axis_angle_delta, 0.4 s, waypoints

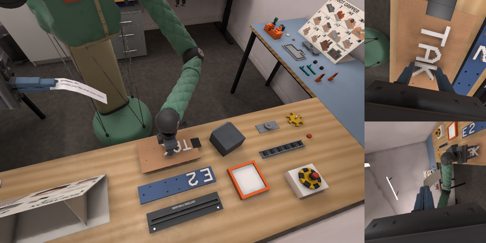R 665 -261 486, 34 92 -21, -7 -19 -98, 0. L 791 -11 58, 0 0 -100, 94 -35 0, 53. Camera 1112 -220 823, -43 37 -83, 61 79 4

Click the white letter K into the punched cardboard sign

right position: 0.0 0.0 0.0; gripper: 0.0
left position: 0.3 0.0 -0.2; rotation: -0.45 -0.89 0.07 0.1; gripper: 4.4
